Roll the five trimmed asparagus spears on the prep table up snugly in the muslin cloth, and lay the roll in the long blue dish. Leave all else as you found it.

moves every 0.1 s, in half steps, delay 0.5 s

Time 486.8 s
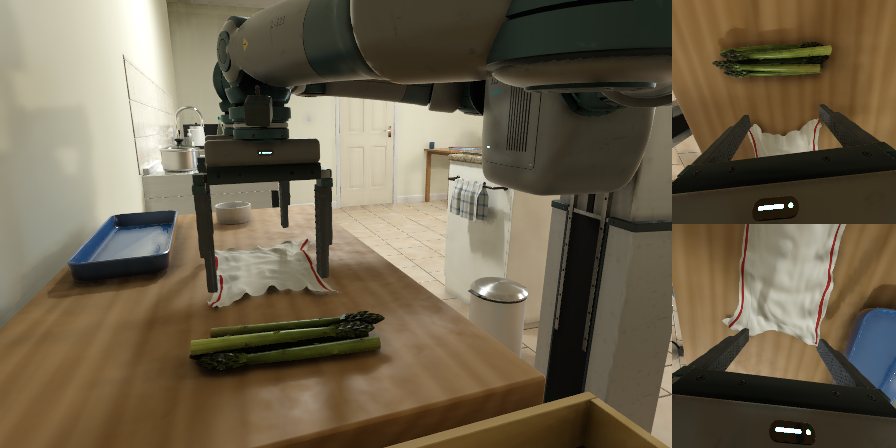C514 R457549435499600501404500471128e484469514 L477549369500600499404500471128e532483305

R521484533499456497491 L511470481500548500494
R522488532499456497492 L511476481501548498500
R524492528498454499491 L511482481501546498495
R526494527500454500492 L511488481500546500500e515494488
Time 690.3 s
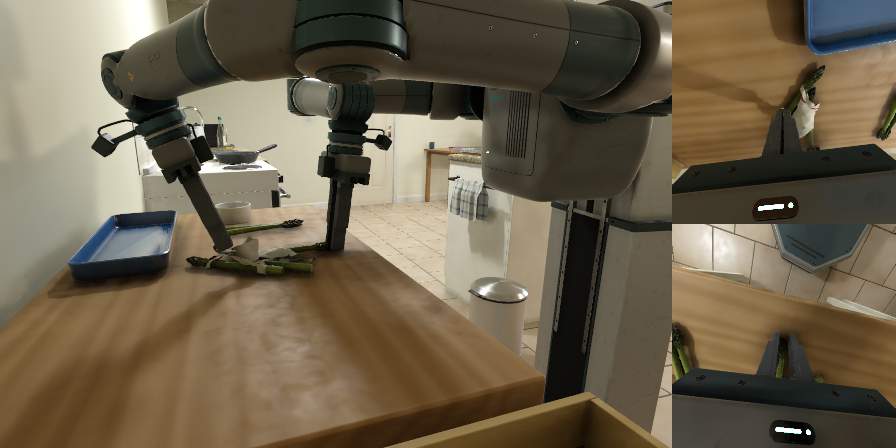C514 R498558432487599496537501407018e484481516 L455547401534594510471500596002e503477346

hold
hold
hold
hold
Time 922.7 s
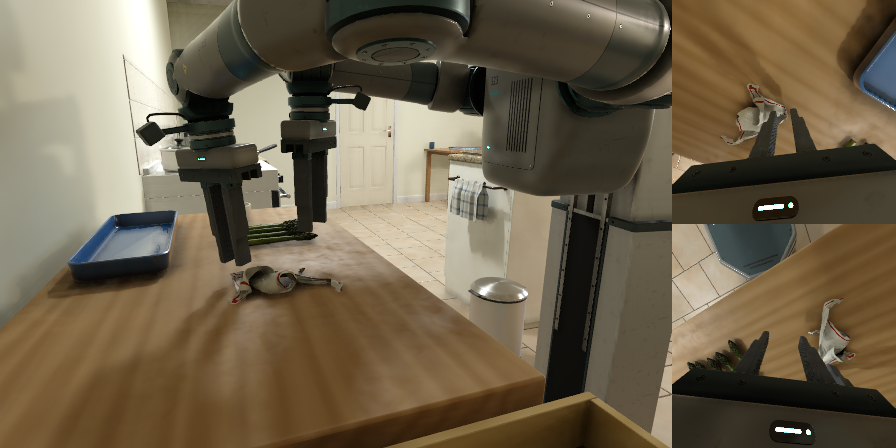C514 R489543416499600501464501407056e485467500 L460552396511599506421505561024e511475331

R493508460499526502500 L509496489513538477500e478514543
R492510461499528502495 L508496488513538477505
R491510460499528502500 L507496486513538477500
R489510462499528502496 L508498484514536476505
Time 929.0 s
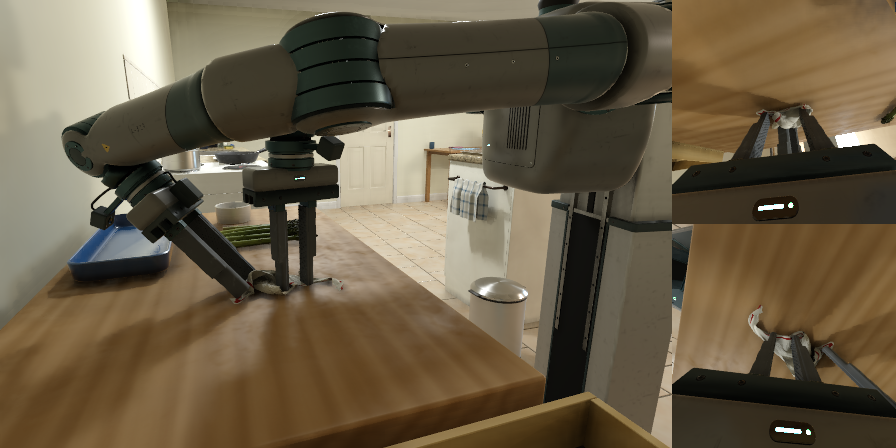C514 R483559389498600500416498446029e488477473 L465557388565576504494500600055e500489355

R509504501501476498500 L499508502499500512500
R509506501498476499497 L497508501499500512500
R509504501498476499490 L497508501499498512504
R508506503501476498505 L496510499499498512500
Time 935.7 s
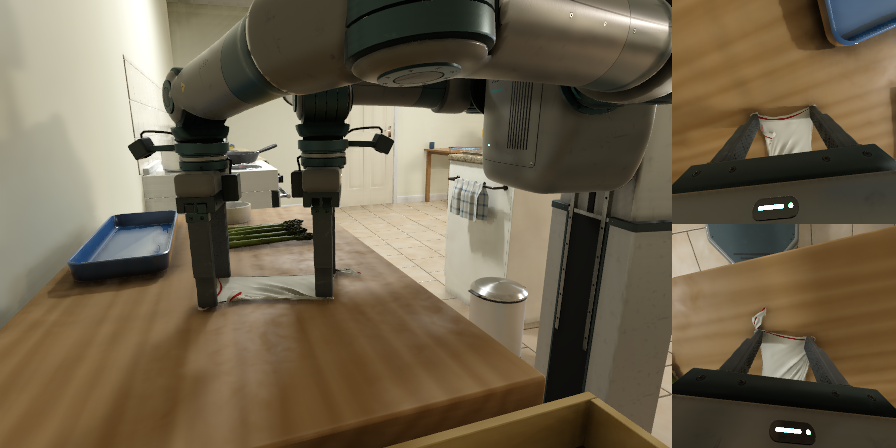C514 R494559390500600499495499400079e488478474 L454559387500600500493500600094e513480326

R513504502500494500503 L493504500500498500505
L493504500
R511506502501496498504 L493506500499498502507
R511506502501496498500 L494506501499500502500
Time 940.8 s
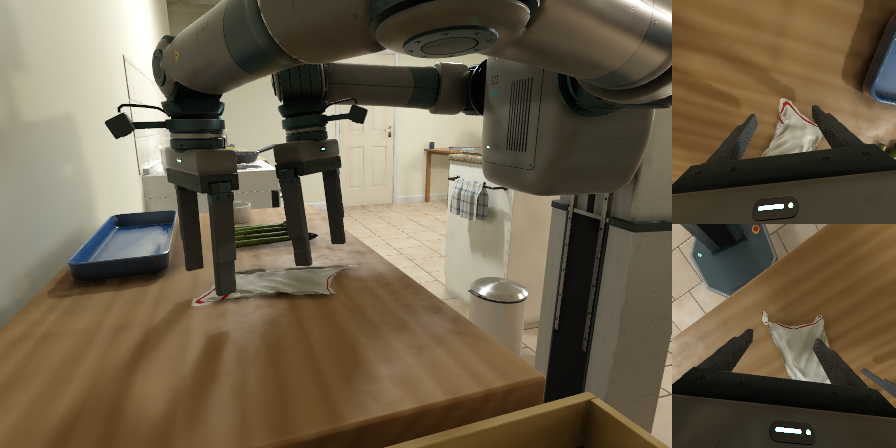C514 R493550403511599492455498411114e484476493 L455551378499600500437500577102e518475320

R483502496491538496505 L518502505500458500500
R483502496492538494500 L519502508500460500500
R482504495492538494500 L519502508500460500497e500500500
R479504496489538495500 L522504507500460500500e500500500
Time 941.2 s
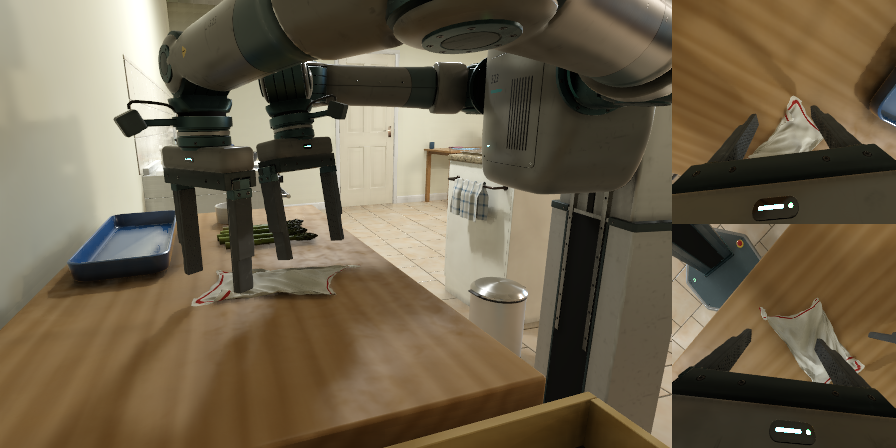C514 R489550406514598488436500423119e484477499 L458551376500600500420500560098e520475317

R477504494489538495500 L523506508500460500500e500500500
R477504494491538496500 L523506508500460500500e501504498
R477506494491538496500 L523508508500460500497e501504498
R476510493491536496500 L524510507500460500500
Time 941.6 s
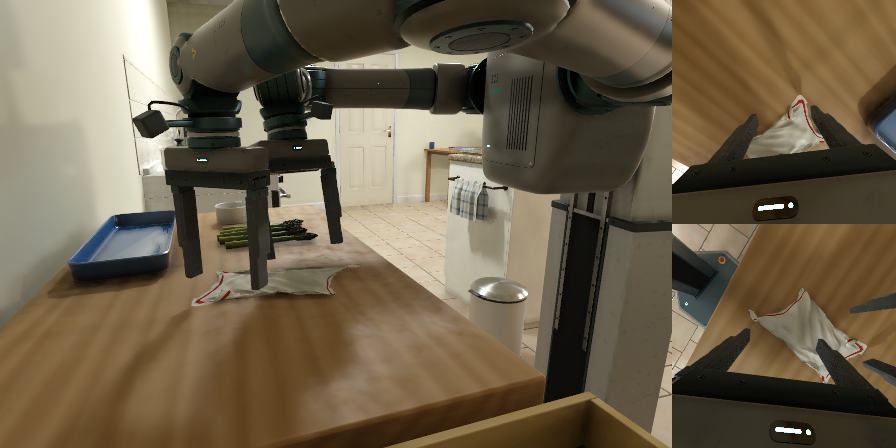C514 R485550405513597480421498439124e483479503 L461551376499600500408500539098e521476316

R476510493491536496504 L526512508500460500500
R474512492491538496500 L528512509500460500500
R476510493491536496500 L525512509500460500500
R483506496492526497500 L519508508500472500500
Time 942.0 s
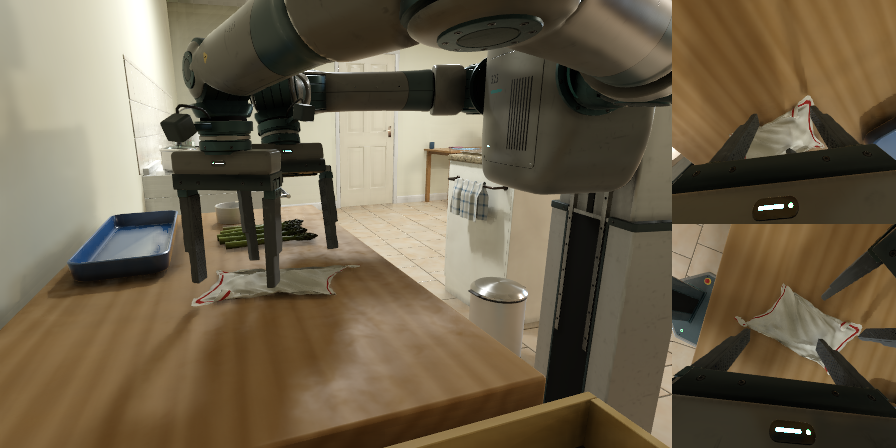C514 R481551404511595472409498459124e483481507 L464552378499600499401499516095e522475315

hold
hold
hold
R502500501
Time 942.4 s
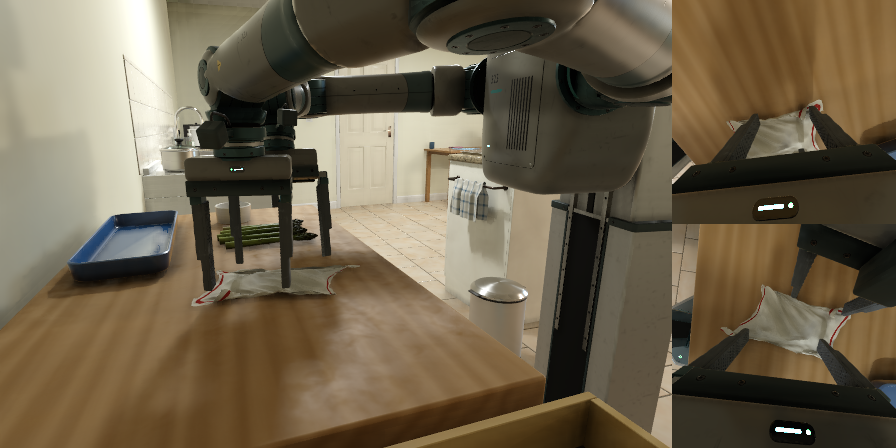C514 R477553402507594465402499479128e483483509 L468555379499600499400499492092e523476314

hold
hold
hold
R503500502 L502500504500502500497
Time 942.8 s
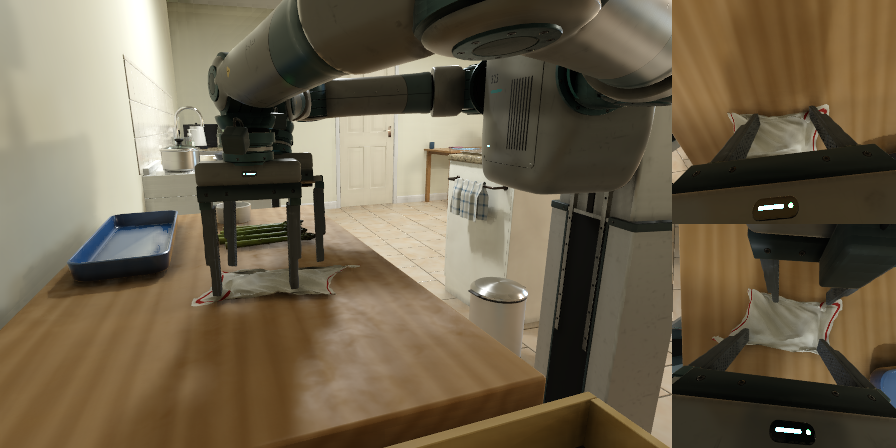C514 R475554401504592462400500491128e484485511 L470556379499600499402499480092e523477314

R503504502 L503504507500504500494
R502506504 L504508508500506500500
R501508503 L506508509500508500500
R501508503 L506506509500508500500
R499506502 L506506509500508500495
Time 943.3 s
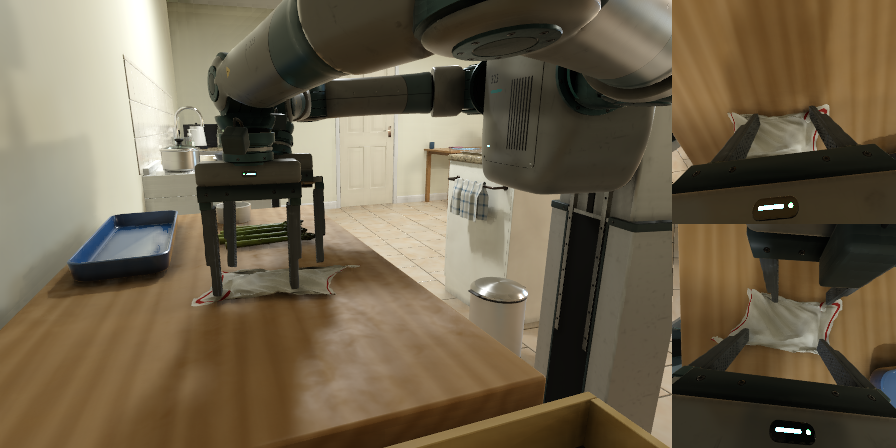C514 R475555401504592462400500491128e484485511 L470556379500600499402499480092e523477314

R501506503 L506506506500508500500
R501506503e500500500 L506506506
L505504503499504502500
hold
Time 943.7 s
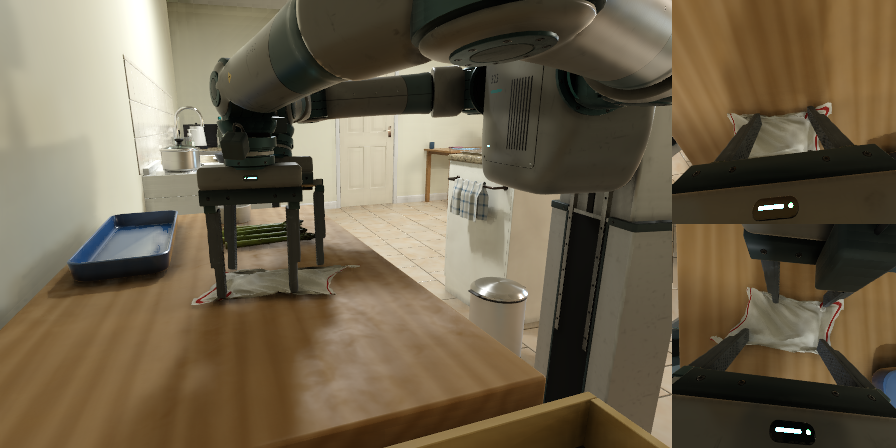C514 R474556401504592462400500491128e484486511 L471557380500600500401500484086e523478314

R502498501500500500497
hold
hold
hold
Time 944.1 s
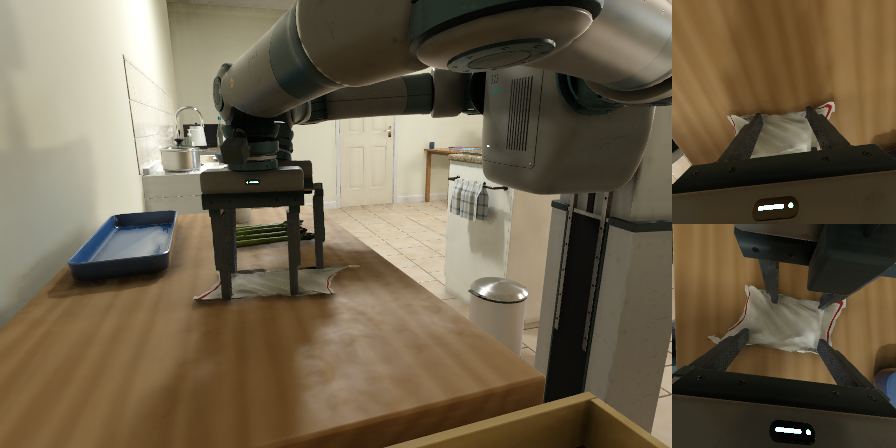C514 R474558401504592462400500491128e484486511 L472559381500600500401500488081e522478314

L501500503500500500500
hold
hold
L502500501
R502502501 L502502501
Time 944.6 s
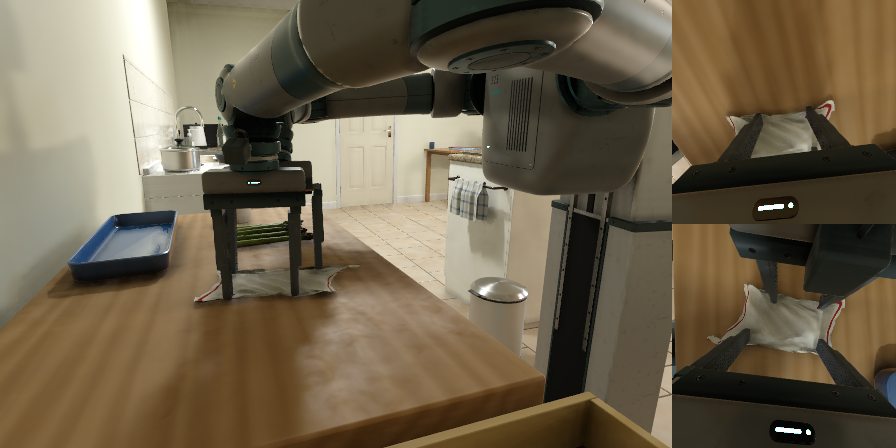C514 R474558401504592462400500491125e484486511 L472559381499600499401499489081e522479314

R503506499 L502504501
R501508498 L502506501
R501510498
hold
R503508499
L502508501
R502508501
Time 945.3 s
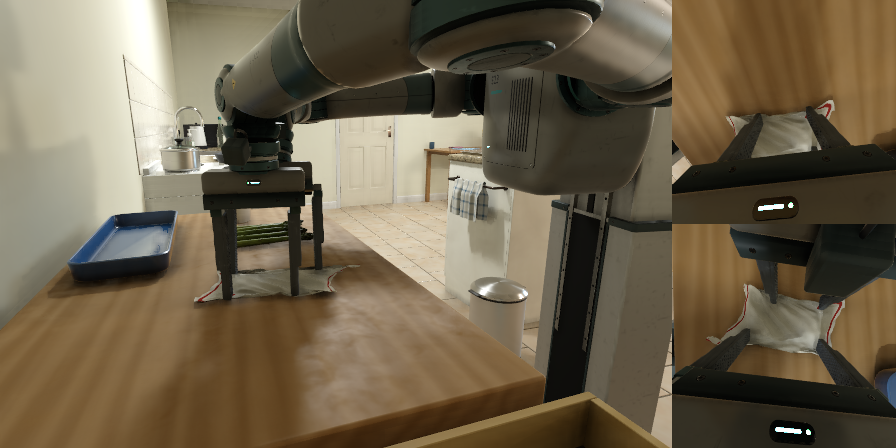C514 R474558401503592462400500491125e484486511 L472559381500600499401499489081e522479314

hold
hold
L502506501
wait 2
L503506499500500500505
R502508501503500499500 L504508498500498500500
R502508501506500499500 L503508495500498500503
R502508501507500500500 L504506493500496500500
R501508503507500500500 L506506492
R502508504507500500500 L507508490498496499500
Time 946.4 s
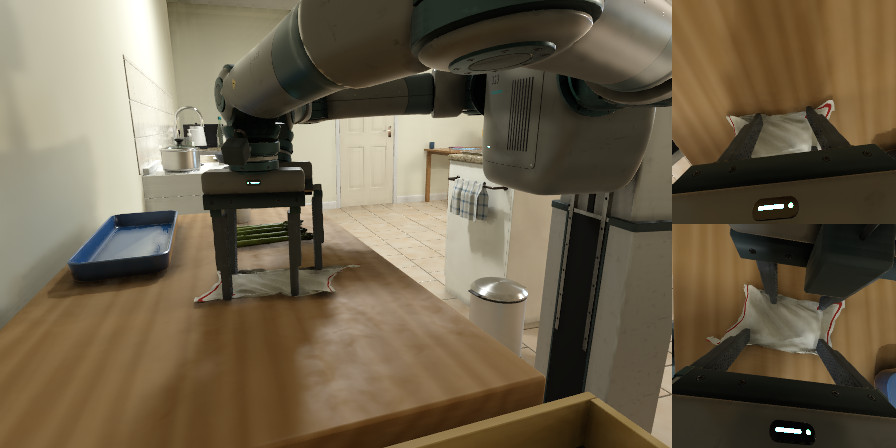C514 R474558401504592462400500491125e484486510 L472559381500600499401500489081e522479315

R502508504507498500500 L507508490498496499504
L507508490
R502510504507498500500 L507508490498496499504
R501510503507500500500 L507508490
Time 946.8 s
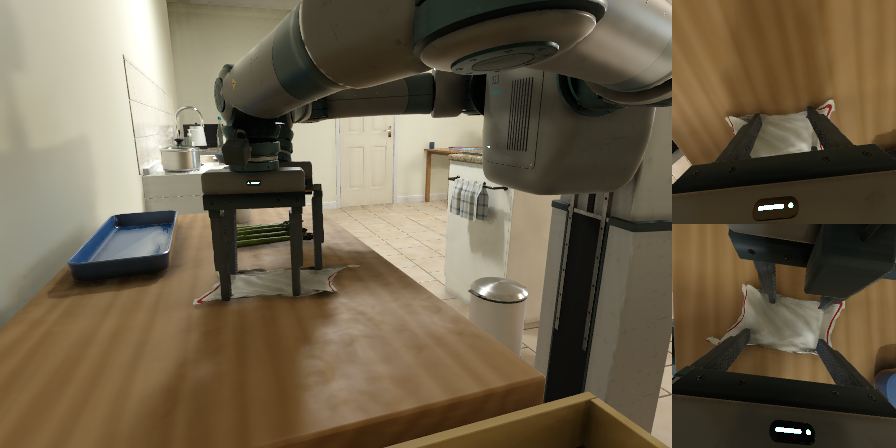C514 R474558401503593464400500491125e484485509 L472559381500600500401500488085e523479314

R501508506507500500500 L507508490498496499503
R501508506507500500500 L508508488
R501510506507498500500 L507508490498498499503
R501510506507498500500 L507508490498498499500
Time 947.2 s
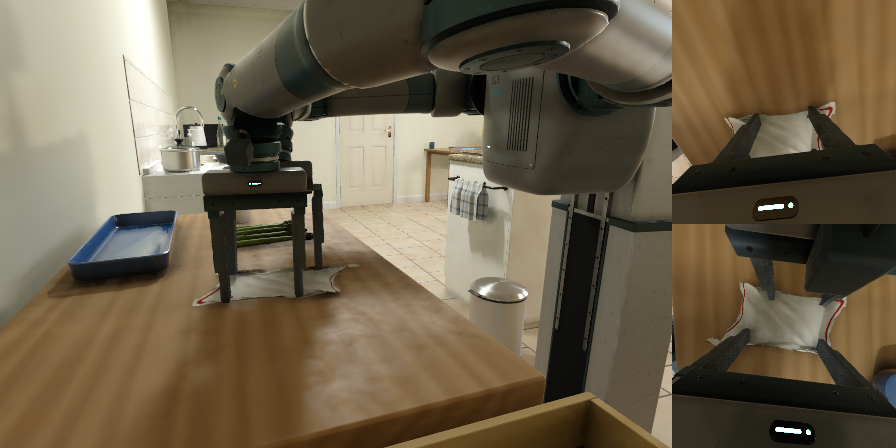C514 R474558401503594467400500490125e483484507 L472559380500600500401500486089e524479313

R501508506507500500500 L507508490498496499500
R501508506507500500503 L507508490
R501510506507500500500 L507508490498496499504
R501510506507500500500 L507508490
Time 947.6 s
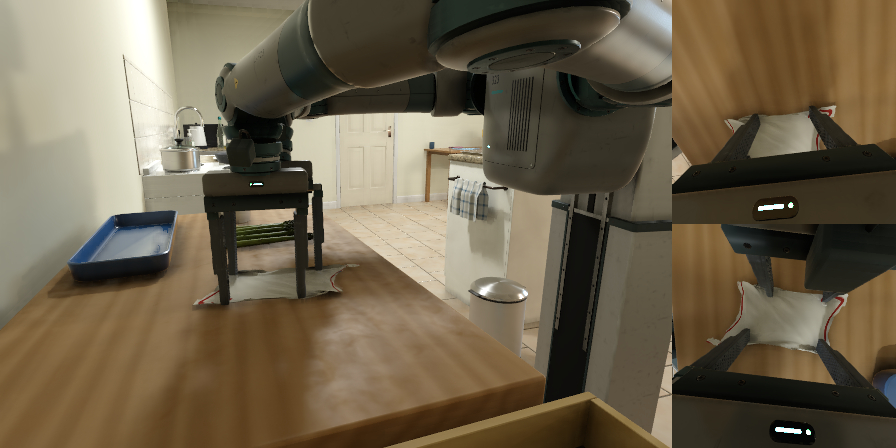C514 R474558401503595470400500490125e483483505 L473559378500600500401500484092e525479312

R500510507507500500500 L507508490498498499503
R500510507507500500500 L507508490498498499500
R500508507507500500500 L507508490
hold
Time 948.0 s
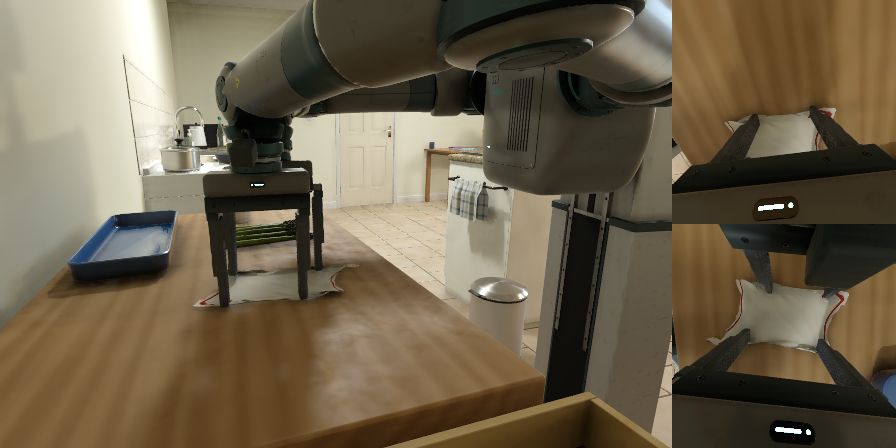C514 R474558401503596473401500489126e483482503 L473559377500600500402500482094e526479311

hold
hold
hold
R500510507504500501500 L506508494498498499504
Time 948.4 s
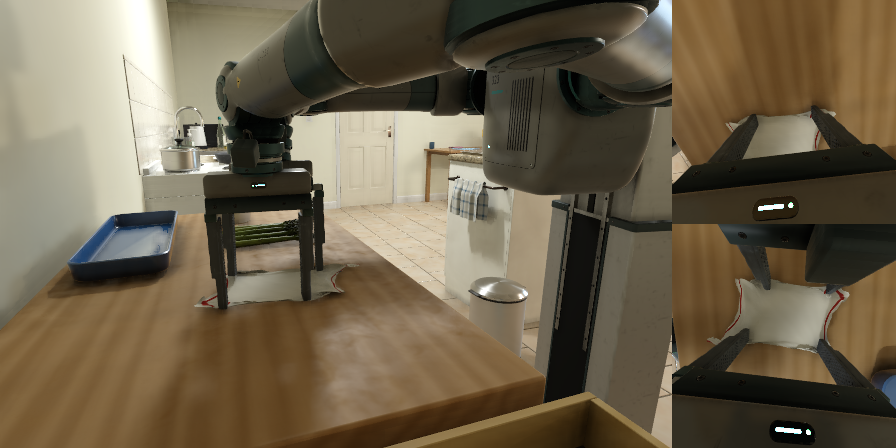C514 R474558401503597476401500489127e484481501 L474559376500600500402500481099e526479310

R500510507507498500500 L507508490
R499510509512498501500 L510508485498498499506
R499510509513498502500 L511508483498498499500
R499510509513498502500 L512508482498498499503
R499508509513498502500 L512508482498498499500
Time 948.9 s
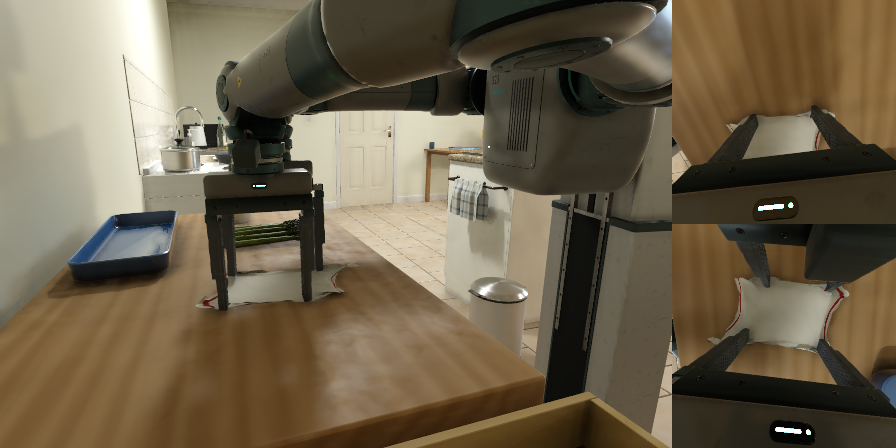C514 R474558401502597478401500489127e484481500 L474559375500600500402500480100e527479310

R498508511513498502500 L512508482498498499504
R496510509513498502500 L512508482498498499500
R496510509513498502500 L512508482498498499504
R498508511513498502500 L512508482498498499500
